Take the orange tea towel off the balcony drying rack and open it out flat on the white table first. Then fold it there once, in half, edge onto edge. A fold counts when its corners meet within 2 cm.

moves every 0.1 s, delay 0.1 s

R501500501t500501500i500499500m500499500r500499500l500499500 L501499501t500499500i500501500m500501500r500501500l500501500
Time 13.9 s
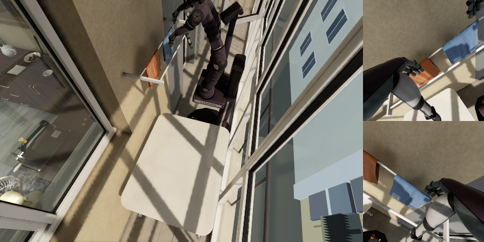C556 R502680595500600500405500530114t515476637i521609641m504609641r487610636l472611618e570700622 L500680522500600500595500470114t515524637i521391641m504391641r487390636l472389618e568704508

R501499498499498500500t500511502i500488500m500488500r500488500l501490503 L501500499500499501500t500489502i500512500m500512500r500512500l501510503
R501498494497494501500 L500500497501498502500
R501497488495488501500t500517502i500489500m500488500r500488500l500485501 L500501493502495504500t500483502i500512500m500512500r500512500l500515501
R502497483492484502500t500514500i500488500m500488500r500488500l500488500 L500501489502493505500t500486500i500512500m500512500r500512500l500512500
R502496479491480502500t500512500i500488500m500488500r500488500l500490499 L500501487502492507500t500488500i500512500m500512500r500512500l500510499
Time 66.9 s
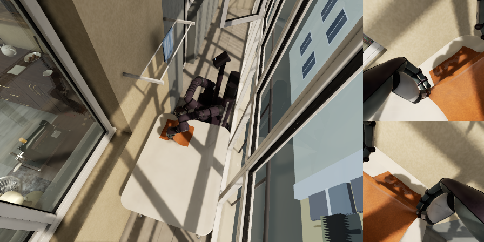C556 R492858502493600499403494524000t515534640i521546641m504546640r487542636l473545621e544819586 L477858453496600501595504468000t515466640i521454641m504457642r488458636l473455621e581814488

R472446510499498506500 L471446510501500504500
R472447510499498506500 L472447510501500504500
R476454509499498505500 L475454509501500503500
R481463507499498504500 L480463507501500502500
R488477505 L488476505
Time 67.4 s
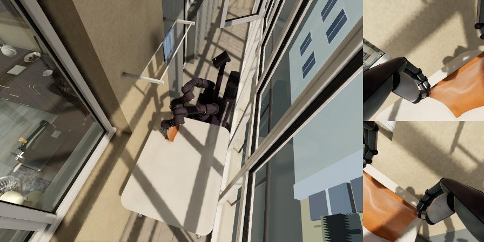C556 R480837506486599497403487521000t515534640i521546641m504546641r487542636l473545621e545822582 L465837456491600503594509467000t515466640i521454641m504457642r488458636l473455621e569810489

R495488503
hold
hold
hold
hold
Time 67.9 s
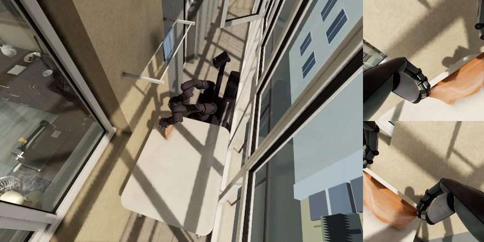C556 R478833506485599497403486520000t514534640i521546641m504546641r487542636l473545621e545824578 L462833457491600503594510468000t515466640i521454641m504456642r488458636l473455621e564809490

hold
hold
hold
hold
hold
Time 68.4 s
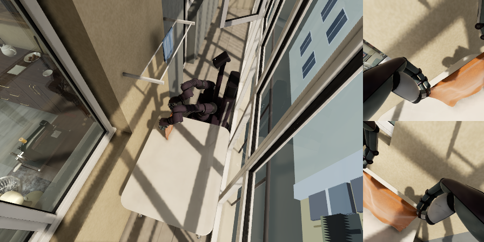C556 R478833506485599497403486520000t514534640i521546641m504546641r487542636l473545621e545824578 L462833457491600503594510468000t515466640i521454641m504457642r488458636l473455621e564809490

hold
hold
hold
hold
hold
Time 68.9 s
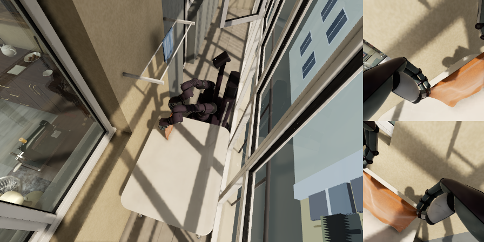C556 R478833506485599497403486520000t514534640i521546641m504546641r487542636l473545621e545824578 L462833457491600503594510468000t515466640i521454641m504457642r488458636l473455621e564809490

hold
hold
hold
hold
hold
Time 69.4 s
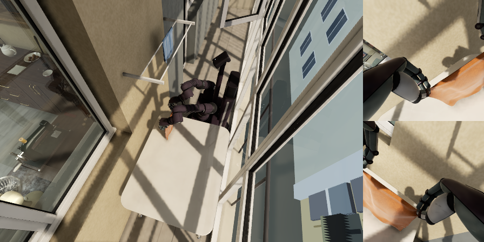C556 R478833506485599497403486520000t514534640i521546641m504546641r487542636l473545621e545824578 L462833457491600503594510468000t515466640i521454641m504457642r488458636l473455621e564809490

hold
hold
hold
R510500499498499501500 L510500498
R520502496496498501500 L521502495500501501500
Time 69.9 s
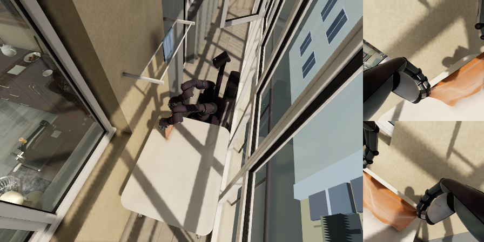C556 R478833506485599497403486520000t514534640i521546641m504546641r487542636l473545621e545824578 L462833457491600503594510468000t515466640i521454641m504456642r488458636l473455621e564809490

R535504492495497502500 L535504491
R545508489494496502500 L545508488
R550514488 L549513486e541516493
R549520488497498499500 L550519486500501499500
R548525487499499498500e514491503 L548524487
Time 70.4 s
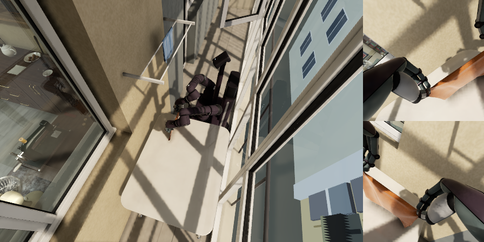C556 R493836502482598490403484517000t514534640i521546641m504546641r487542636l473545621e548815589 L478837452490599504594511467000t515466640i521454641m504456642r488458636l473455621e576812488

R546529487500500497500 L546528487499501498500
R543532488501500497500 L543533488
R540537488501500496500 L540537489499501498500
R537539489501500496500 L538539489
R537541489501500497500 L537540490500501498500
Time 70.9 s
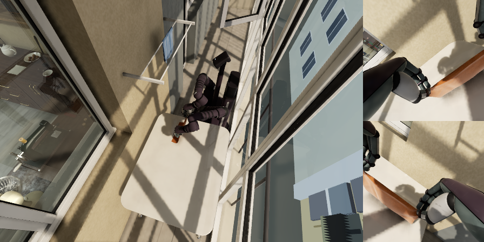C556 R512851495487599490402489517000t514534640i521546641m504546641r487542636l473545621e553812589 L497851446492600503593509465000t515466640i521454641m504457642r488458636l473455621e594820488

R536541489501501497500 L536541490
R536542489501501497500 L536542490499501498500
R535542489501501497500 L536542490499501498500
R536541490501500497500 L536541490
R534540490502500497500 L535539490499501498500
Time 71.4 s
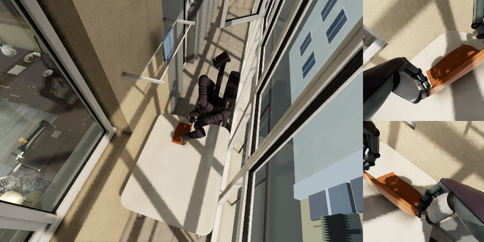C556 R526867491490599491402492518000t514534640i521546641m504546641r487542636l473545621e555814585 L511867442494600502593506464000t515466640i521454641m504457642r488458636l473455621e603826489

R532537491501500497500 L532537491
R530533491501500497500 L529533492
R526529493 L526529493
R522524494501500498500 L521523495500500499500
R516518496 L516518496
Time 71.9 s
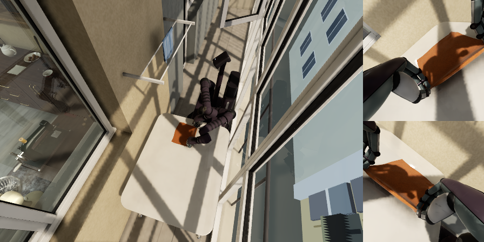C556 R540882487494600493402495518000t514534640i521546641m504546641r487542636l473545621e558818578 L524882438495600502593505464000t515466640i521454641m504457642r488458636l473455621e612833491

R510511498 L510511498
R505505499500500499500 L505505499
hold
hold
hold
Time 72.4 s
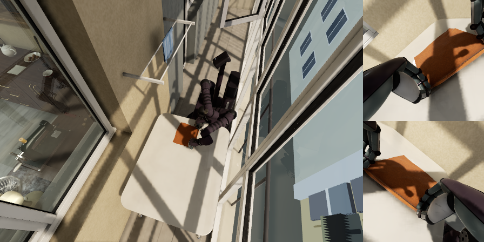C556 R542885486495600494402496518000t514534640i521546641m504546641r487542636l473545621e558819576 L527885437496600502593504464000t515466640i521454641m504457642r488458636l473455621e613834491

hold
hold
hold
R499499502 L499499501
hold
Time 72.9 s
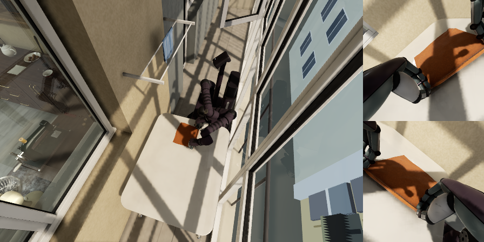C556 R542885486495600494402496518000t514534640i521546641m504546641r487542636l473545621e558819576 L527885437496600502593504464000t515466640i521454641m504457642r488458636l473455621e613834491

hold
hold
R500500500i498490495m500496498 L500499501i499510496r500499500
R501500500t502511496i499496497m500501499r500506500l499506500 L501499501t501489496i499503497m500500498r499494501l499495500
R503500500t501496499i500509499m500511500r499516501l499515501 L503499500t500503498i500491499m500488499r499484501l500487500e502504498
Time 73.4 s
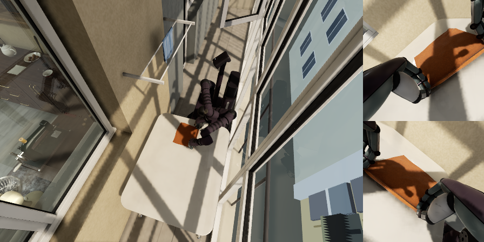C556 R542885486495600493402496518000t514534640i521547641m504546641r487542636l473545621e558819576 L527885437496600502593504464000t515466640i522454641m504457642r488458636l473455621e613834491

R505499499t501486499i500516499m500517500r500517500l499520501 L506499499t500514499i499483499m500481499r500479501l500483500
R508497499t501483500i500517500m500516500r501511499l501513499 L508497499t500517500i500483500m500482499r500485500l500482500
R509494498i500511500m500509500r501509499l501507499 L509494498m500489500r501491499l500489500
R508488499499499500500t500495500l501505499 L508488499t500505500i500497500
R506481499499498500500l500504500 L506480499t500501500
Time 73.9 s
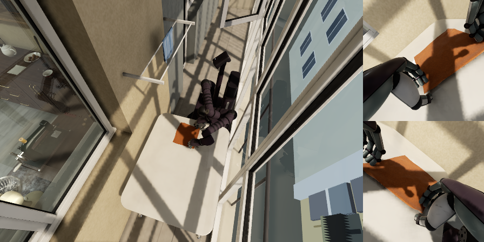C556 R545884485495600493402496518030t515519639i521565640m504564640r488562636l473564621e559819575 L530884436496600502593505464030t515481639i521435640m504436640r487436636l472433621e615835491

R502468501498495501500i500499500r500502500 L502468501
R498457502498492501500 L497457502
R491448505497489502500 L490448504500501501500
R485443507496488502500e499481526 L485443506
R480445509496487502500e497482527 L480445507500500502500
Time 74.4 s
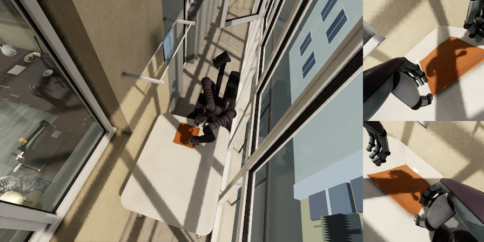C556 R545869485494599490400495508031t515519639i521564640m504565640r488565636l473568621e560816579 L529869436495600502593505463031t515481639i521436640m504435640r488435636l472433621e612832492

R480451509497488502500 L480451508
R485467507498492501500 L485467506501500501500
R492482504 L491482504
R496493502499498500500
hold
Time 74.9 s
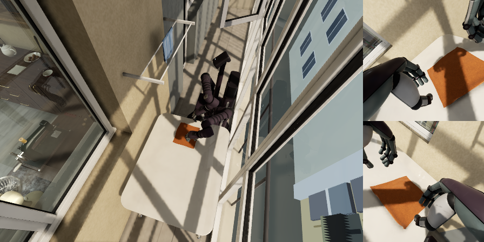C556 R539854487494599486400493496031t515519639i521564640m504565640r488565636l473568621e559810588 L523854438494600502593507463031t515481639i521436640m504435640r488435636l472433621e606826491

R499499501
L500499501
hold
R500500501
hold
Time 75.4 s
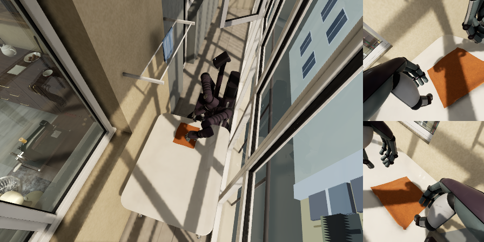C556 R539854487494599486400493495031t515519639i521564640m504565640r488565636l473568621e559810589 L523854438494600503593507463031t515481639i521436640m504435640r488435636l472433621e606826491

hold
hold
hold
hold
hold
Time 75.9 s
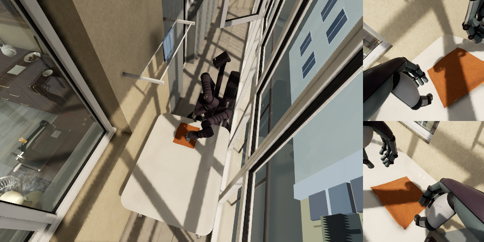C556 R539854487494599486400493495031t515519639i521564640m504565640r488565636l473568621e559810589 L523854438494600503593507463031t515481639i521436640m504435640r488435636l472433621e606826491

hold
hold
hold
hold
hold
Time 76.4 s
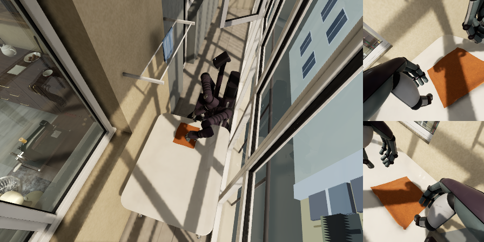C556 R539854487494599486400493495031t515519639i521564640m504565640r488565636l473568621e559810589 L523854438494600503593507463031t515481639i521436640m504435640r488435636l472433621e606826491

done
